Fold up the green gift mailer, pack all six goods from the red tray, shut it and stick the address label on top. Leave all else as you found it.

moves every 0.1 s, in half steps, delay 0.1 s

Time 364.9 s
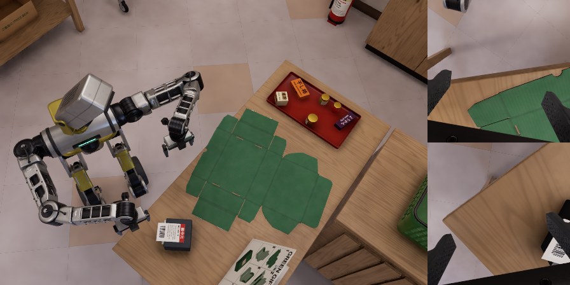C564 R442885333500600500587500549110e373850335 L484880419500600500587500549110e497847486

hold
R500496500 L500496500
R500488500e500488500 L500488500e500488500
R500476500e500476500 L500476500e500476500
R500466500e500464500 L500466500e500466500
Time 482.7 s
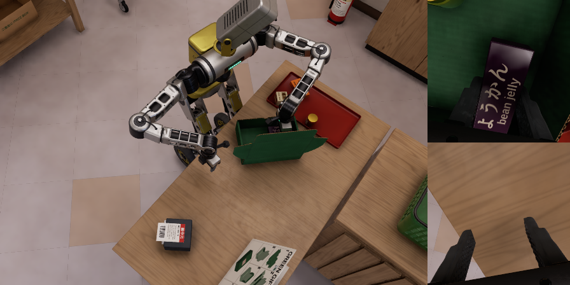C564 R516898409500600500565500424061e446834422 L604907459500600500487500599039e640829518

L499522498
L500512500500500500514
L500502500500500500506
L500500500
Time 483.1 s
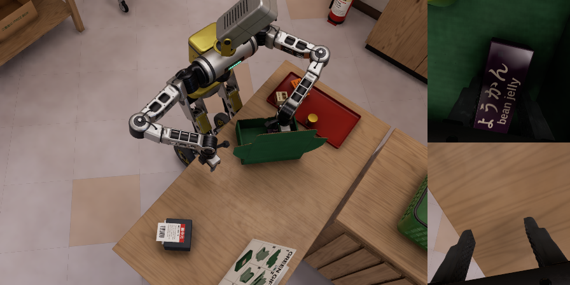C564 R516898409500600500565500424061e446834422 L604912458500600499487501599053e639832517

hold
hold
hold
L500454500
L500408500e501448515
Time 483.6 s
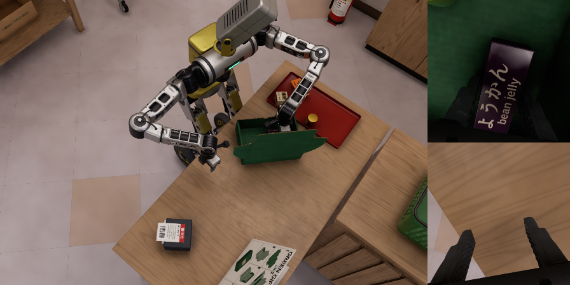C564 R516898409500600500565500424061e446834422 L604911458500600499487501599045e639833517

L509392507e503440525
L525406516502498499518e507450534
L558440527502496499500
L584474534500496500517
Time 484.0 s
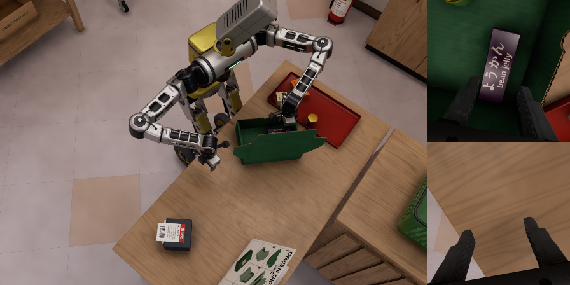C564 R516899409500600500565501424061e446834422 L607892460501600499486501599060e640822522

L597496536501496502500
L599502535500496500500
L599504535500496500500
L598508537500496500500
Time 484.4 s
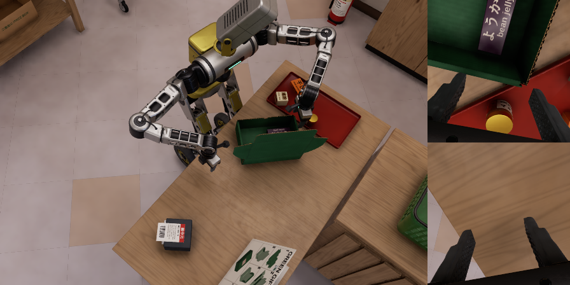C564 R516898409500600500565500424061e446834422 L626888467500600499483501599077e646822536

L588528535502496499500e510514543
L572546530502496499500
L543536518
L515514505499498498500
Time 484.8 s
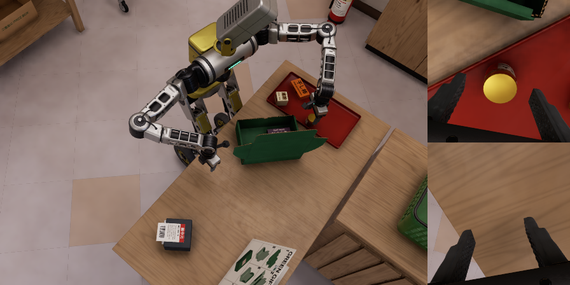C564 R516898409500600500565500424061e446834422 L644894475500600500480500598077e648826546

hold
hold
hold
hold
L501518502
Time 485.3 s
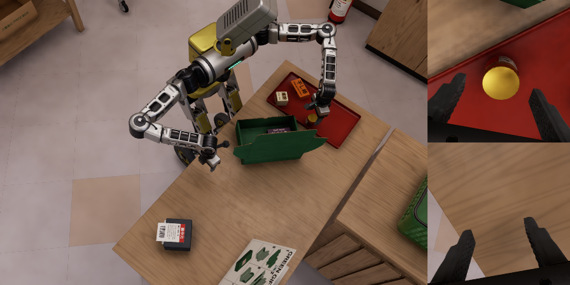C564 R516898409500600500565500424061e446834422 L646895476500600500479501598077e648827546

L501536504
L501546504
L501544502
L501534502
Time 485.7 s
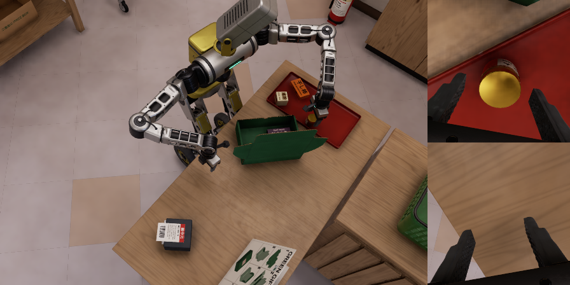C564 R516898409500600500565500424061e446834422 L646902476500600500479500598077e649830546

L499520503
L500510500
hold
L500500500
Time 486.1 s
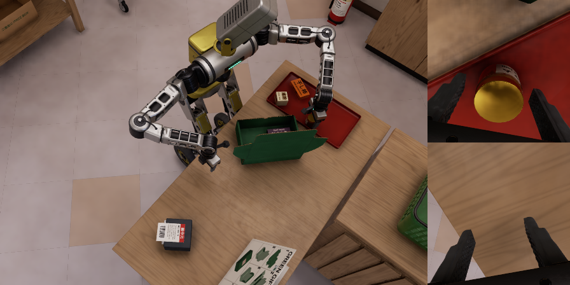C564 R516898409500600500565500424061e446834422 L646907476500600500479501598077e649832546

L500498500500500500468
hold
L500500500
hold
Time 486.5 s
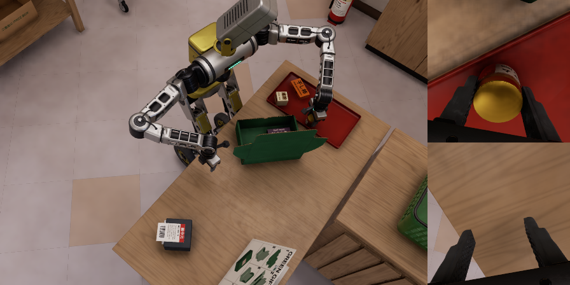C564 R516898409500600500565500424061e446834422 L646907476500600500479501598051e649832546

L500496500
L501470502500500500493
L500440500
L499426498500500500504
L499430498e495466504
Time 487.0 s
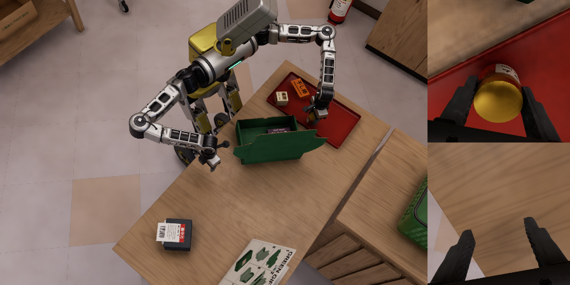C564 R516898409500600500565501424061e446834422 L647901476501600499479501598051e649830547

L500456500
hold
hold
hold
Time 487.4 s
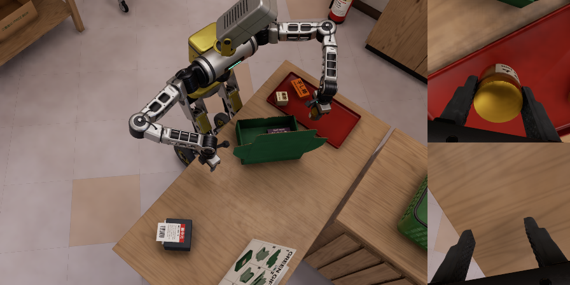C564 R516898409500600500565501424061e446834422 L646891476500600500479500598051e648825548

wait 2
L478468483500502500500
L454442464
L432454445500504500500
L417486435
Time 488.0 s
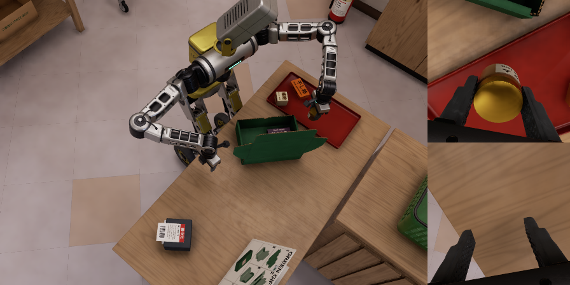C564 R516898409500600500565500424061e446834422 L642885473500600500480501598051e647823544

L407500431500504500500
L403498430500504500500e468488416
L405496431500504500500e461488414
L409498430498504501500e454492415
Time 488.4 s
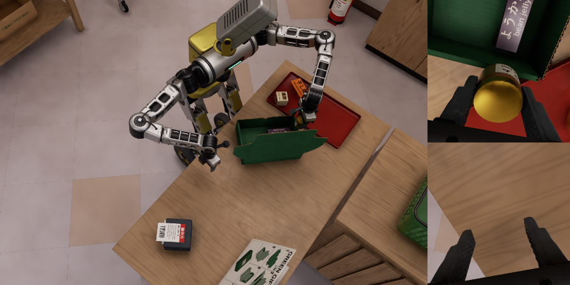C564 R516899409500600500565501424061e446834422 L623883458500600500483500599051e642820527

L410504432498504501500
L414514437
L436548452500502500500
L462580468498502501500
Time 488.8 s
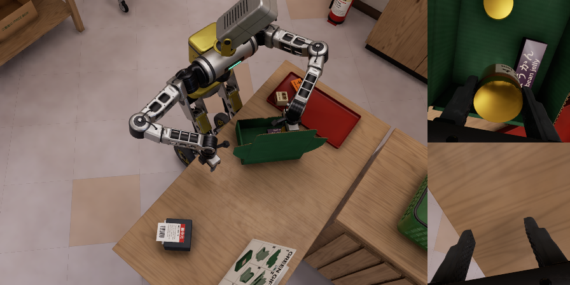C564 R516898409500600500565501424061e446834422 L603885444500600500485500599051e632820509

L485590484498502501500
L499578496
L502558499
L502538499
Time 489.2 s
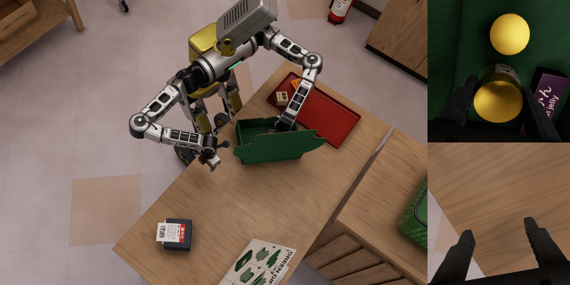C564 R516898409500600500565500424061e446834422 L598902439500600500487500599051e628829502

L502518499
L500508500500500500514
L500502500500500500509
hold
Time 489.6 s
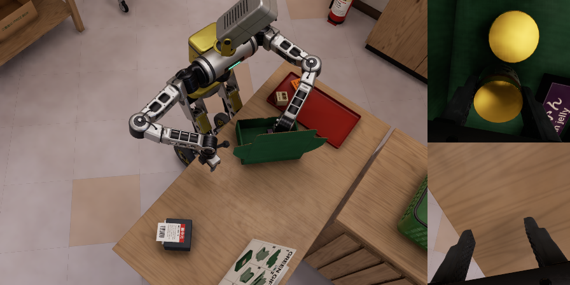C564 R516898409500600500565500424061e446834422 L599907439500600499487501599059e628832502

hold
hold
hold
L499458503
L500418506
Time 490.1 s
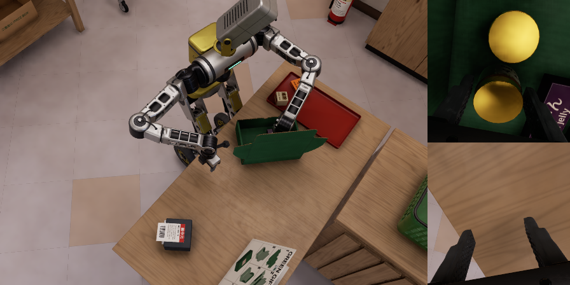C564 R516898409500600500565500424061e446834422 L599907439500600499487501599060e628832502

L504408526499502503500
L509426550500502506511e532454550
L513456574501502508500
L514484591501502508518
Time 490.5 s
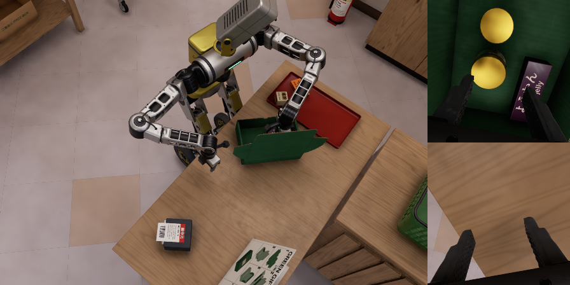C564 R516898409500600500565501424061e446834422 L599890444498600499488501599060e632823508

L515500601501502508500
L518502602499502509504
L520500602499500509500
L522500601501500508500
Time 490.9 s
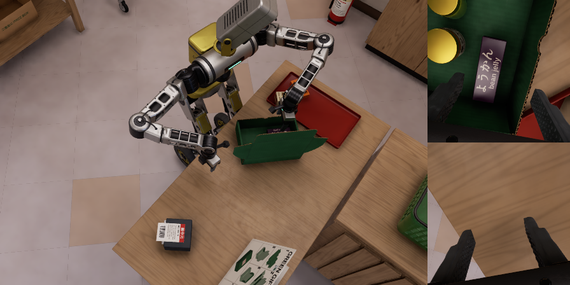C564 R516899409500600501565501424061e446834422 L603888465492600498489501599082e643822527

L519500600501502508500e522506603
L516500599501502508500
L516502597501502508500
L517508594501502508500
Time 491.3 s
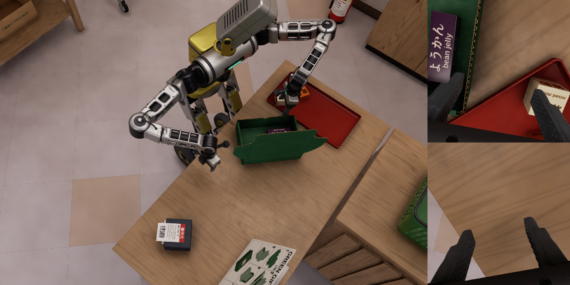C564 R516898409500600500565500424061e446834422 L607888486486599497490501599082e648823550

L516528586501502508500
L513544572501502508500
L507534540
L503512514
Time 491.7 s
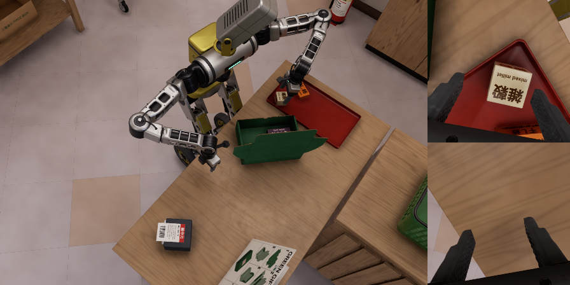C564 R516898409500600500565500424061e446834422 L610893504480598497491501600082e647831572

hold
hold
L501520504
L503540507
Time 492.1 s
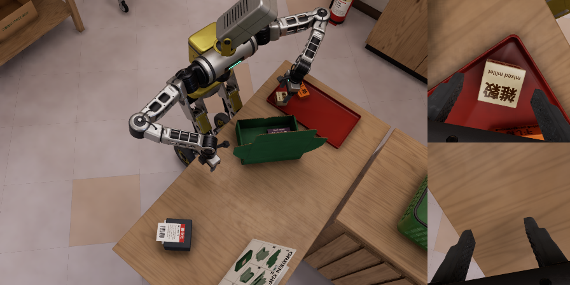C564 R516898409500600500565500424061e446834422 L610894506480598498491501600082e646832574

L502550506
L499548503
L498536501
L498524501
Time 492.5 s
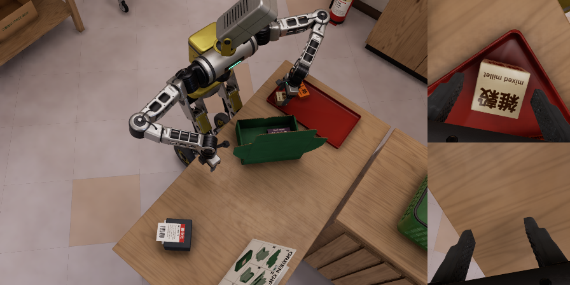C564 R516898409500600500565500424061e446834422 L610904507480598498491500600082e647835574

L498512501
hold
hold
L500498500500500500467
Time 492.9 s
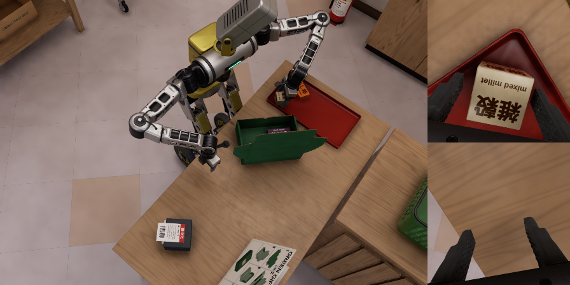C564 R516898409500600500565500424061e446834422 L610907507480598498491500600082e647836573

hold
hold
hold
L500496500
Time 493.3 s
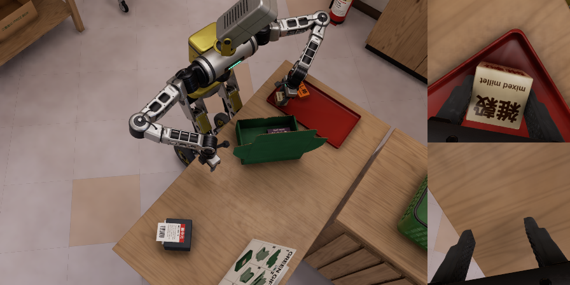C564 R516898409500600500565500424061e446834422 L610907507480598498491501600056e647836573

L500470500501500502491e498484505
L499442498e497476510
L498428501e495476508
L499432503
